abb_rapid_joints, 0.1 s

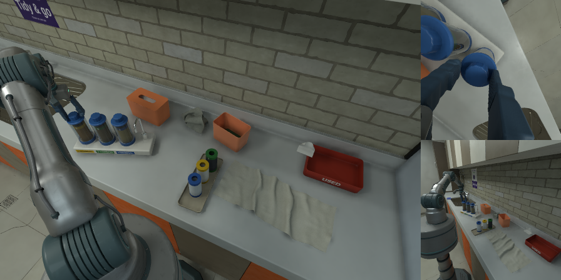R joints -65 58 59 0 62 16, 334 654 209, 0 0 -100, -75 66 0, 55. Torso joints 391. Base. Camera 49 -263 901, 56 33 -76, 53 -85 1
MoveAbsJ [-65.1,58.1,59.4,0.0,62.3,16.3], vmax, fine, tool0;
g_MoveTo 55.5;
Set_torso [390.7];
Set_base [0.0,0.0,0.0];

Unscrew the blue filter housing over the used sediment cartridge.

MoveAbsJ [-64.8,59.9,55.7,0.1,64.3,36.4], vmax, fine, tool0;
Set_base [0.1,-0.1,0.0];
